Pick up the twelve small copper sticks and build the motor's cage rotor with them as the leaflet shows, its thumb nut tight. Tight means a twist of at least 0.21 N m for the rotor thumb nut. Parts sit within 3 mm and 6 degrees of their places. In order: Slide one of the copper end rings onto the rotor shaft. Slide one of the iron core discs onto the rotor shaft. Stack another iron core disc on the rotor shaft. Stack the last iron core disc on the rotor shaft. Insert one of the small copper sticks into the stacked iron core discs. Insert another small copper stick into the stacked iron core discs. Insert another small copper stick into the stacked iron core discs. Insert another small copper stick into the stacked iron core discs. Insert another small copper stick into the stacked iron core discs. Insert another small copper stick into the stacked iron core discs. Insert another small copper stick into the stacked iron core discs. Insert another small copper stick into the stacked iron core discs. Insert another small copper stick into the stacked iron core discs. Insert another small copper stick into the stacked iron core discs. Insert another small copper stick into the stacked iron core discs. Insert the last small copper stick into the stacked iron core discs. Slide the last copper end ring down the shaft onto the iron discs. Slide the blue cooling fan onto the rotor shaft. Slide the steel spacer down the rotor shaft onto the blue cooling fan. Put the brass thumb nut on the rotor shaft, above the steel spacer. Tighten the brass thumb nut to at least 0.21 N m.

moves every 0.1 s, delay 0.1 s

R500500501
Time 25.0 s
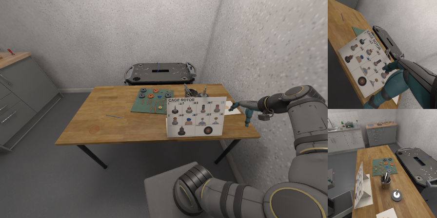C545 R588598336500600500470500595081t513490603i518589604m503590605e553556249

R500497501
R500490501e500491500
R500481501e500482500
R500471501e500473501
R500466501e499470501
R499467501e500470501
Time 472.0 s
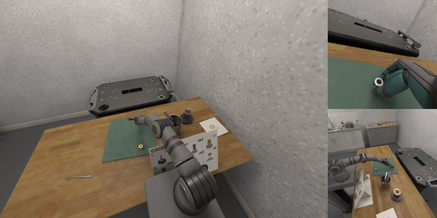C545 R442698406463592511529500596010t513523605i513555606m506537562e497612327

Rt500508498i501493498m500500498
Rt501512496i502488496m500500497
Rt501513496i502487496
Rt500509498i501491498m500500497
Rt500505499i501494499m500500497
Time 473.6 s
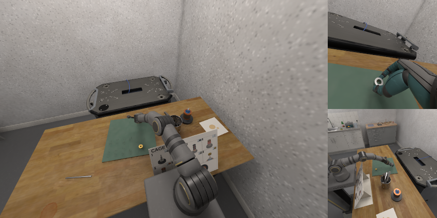C545 R443688406463592515530496595009t513524605i513555605m506537555e498603326

R523452498520510499500t501507498
R533452498523509500500t501508498i500492498m500500499
R542452498524507501500t502510497i501491497m500501498
R553452497523502504500t501511497i501489497
R561454496520498506500t501512496i502488496
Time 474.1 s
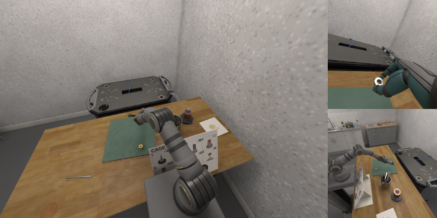C545 R455670406467583544540471587009t514525604i513554605m506538554e498585319

R568458495517494508500t501513496i502487496m500500499
R571462495514491508500
R572465495511488508500
R573468495509486508500
R575470497506484506500
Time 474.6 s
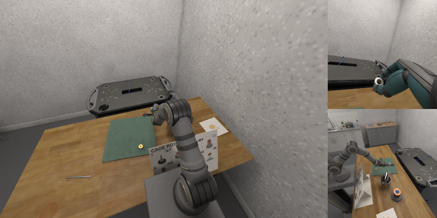C545 R480655405454570554534457584008t514525604i513554605m506538553e515571317

R575473500504483503500
R573478505500482497500
R571485510497482492500
R568494515491484487500
R567503518487488484500
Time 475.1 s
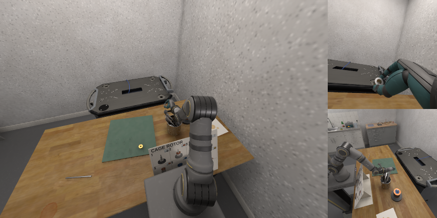C545 R506647407444571543514457589008t514525604i513554605m506538553e533567314

R569510520483493484500
R573515519481498486500
R576518518480503489500
R577521517479506492500
R574521515479508494500
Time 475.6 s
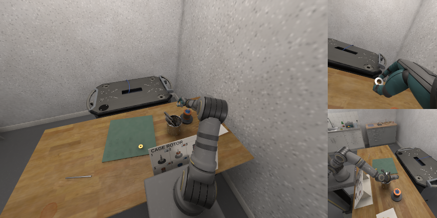C545 R531651419456587521503477597008t514525604i513554605m506538553e541570323

R569521513480509496500
R558518510483509497500
R546515508486508497500
R530509505
hold
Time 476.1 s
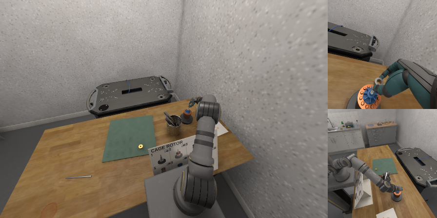C545 R553658423461592506512499599008t514525604i513554605m506538553e542581330

Rt500508498i502491498
Rt499505499i501494499
Rm500500501
Rt500505499
hold
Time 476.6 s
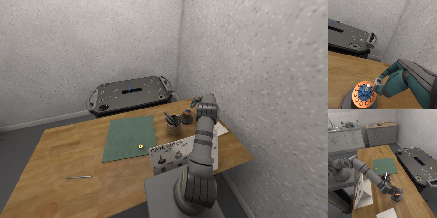C545 R555658423462592505513500599009t513524605i513555606m506538553e542582331

hold
R499500500
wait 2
R492502499
R486505497501500500500
R483507496
R486509496
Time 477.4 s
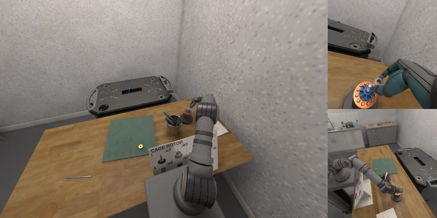C545 R552659423462592506513499599010t513524605i513555606m506538554e541581330

R491510497
R495510499
R498511500
R500511500
R500509500
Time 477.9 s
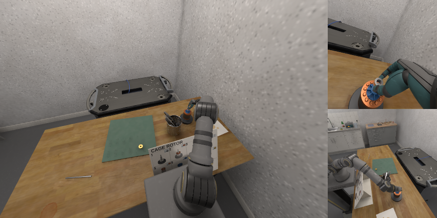C545 R549663422462592506513499599010t513524605i513555606m506538554e541582331

hold
hold
hold
hold
R501503500
R502507499501501500500t502506498m500499501
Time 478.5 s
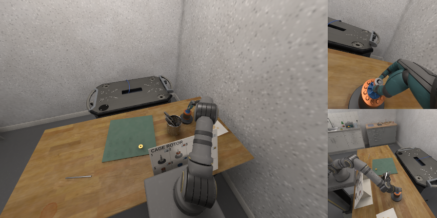C545 R549665422462592506513499599010t513524605i513555606m506538554e541582331

R502509499
R501509499
R500506500
hold
hold
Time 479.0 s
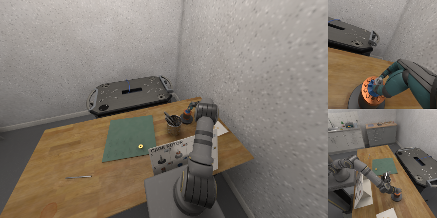C545 R550668422462592507514498599009t514524604i513555606m506537554e542584331

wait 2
R500502500
R500505500
hold
Rt500505499
R500501500501500500500
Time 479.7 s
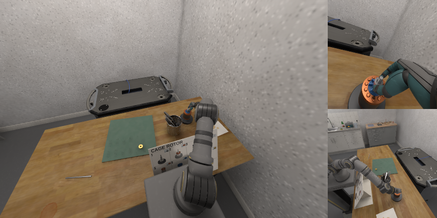C545 R550669422462592507514498599009t514524604i513555606m506537554e542584332

hold
hold
hold
hold
Rt500504499i501495498
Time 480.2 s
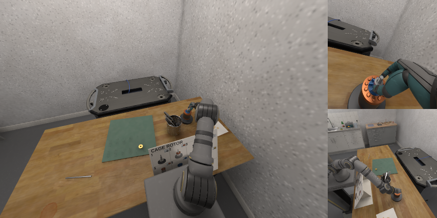C545 R550669422462592508514497599011t514523604i513555606m506537554e542584332

Rt500501500i500498500
Rt500499500i500501500
Rt500499500i500502500
Rt500498500i500502500
Rt500497500i500503500
Rt500494500i500506500m500500501
Ri500506500m500500504
Rt499496500m500500505
Rm500500505
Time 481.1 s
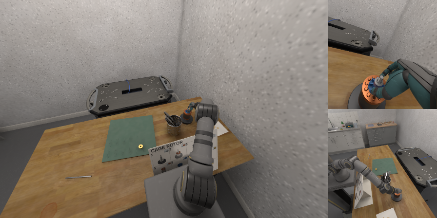C545 R550669422462592508514497599020t514517604i513562606m506537558e542584332

R500498500m499500504
R500490500
R500481500m500500502
R500473500m500500501
R500471500
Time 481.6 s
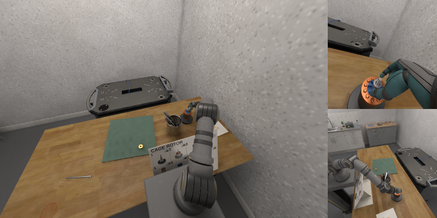C545 R550665422462592508514497599021t513516604i513563606m505536562e542582331

R500477500
R500486499
hold
hold
hold
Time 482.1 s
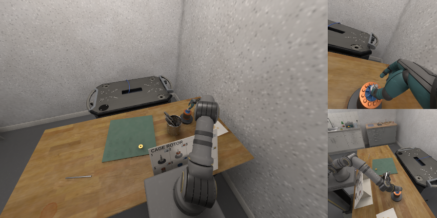C545 R550660422462592508514497599021t513516604i513563606m505536562e540579329

hold
Rt500499500i500501500m500500501
Rt500494501i501508501m500501508
Rt500484501i501516501m499512529
Rt500477499i506522499m499531540
Rt500479498m500549534
Ri505511498m501539516
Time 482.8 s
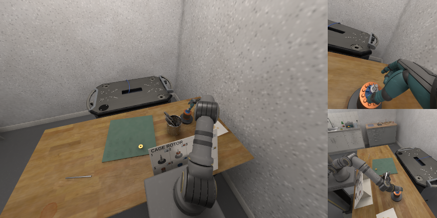C545 R550659422462592508514497599065t513496605i517584606m504562603e540579329

Rm501527503
hold
Ri501501500
hold
hold
Re496501502
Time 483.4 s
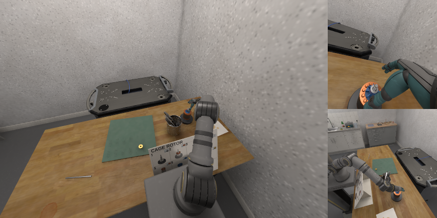C545 R550659422462592508514497599081t513490603i520589604m505589606e540579329

Re492502503
R493499502t500505501i500495501m500495499e484501504
R481497503501502499500t500511501i500489501m500489499e479496501
R464495505503503498500t500514501i500488501m500489500
R449492507504505496500t500513500i500492499m501488500
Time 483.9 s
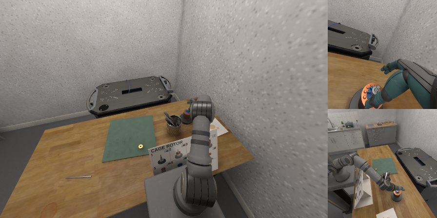C545 R546659422462592509515496599067t513499605i520578606m505580605e535579330

R437489507505507494500t500510500i500493499m501489500
R428487508506508492500t500505500i500498499m500495500
R424485507507509489500t500503500i500496500m500496500
R422483506508509486500t500504500i500499500m500499500
R423481503508509483500t500509499i500497500m500497499e462488485
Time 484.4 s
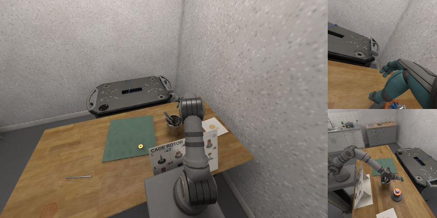C545 R521654425474594520524486596050t513509605i520572605m505571605e521572325

R427480499508508480500t500501500i500499500m500499500e462491485
R431484490507508479500t500498500i500498500e463494485
R433491479504508481500e462497484
R437502468502507487500e466497484
R443514458498505494500
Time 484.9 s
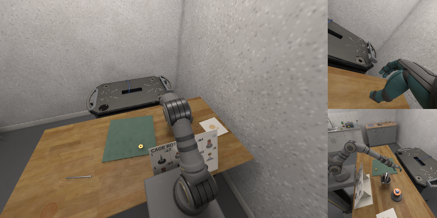C545 R497651416499595530530472591047t513510604i520570605m505570605e508571314

R451524450495505500500
R458529444493505504500
R462532441492506505500
R465533438492507504500
R468533437491509503500
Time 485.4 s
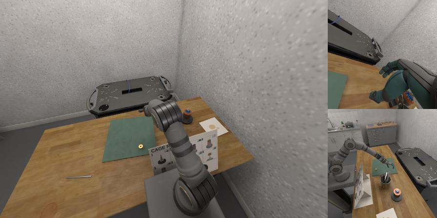C545 R480662396499597523537479591048t513510604i520570605m505570605e500569308

R469532436491510502500
R470531436491511502500
R471532435491511501500
R472532434491512501500
R472531434491512500500
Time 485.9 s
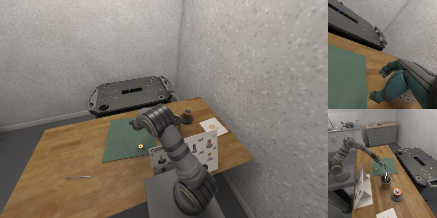C545 R468674371499599512549490586048t513510604i520570605m505570605e493571304

R473530435492512500500
R474529437492512500500
R477526444493511500500
R481522454493509500500
R486516467495506500500
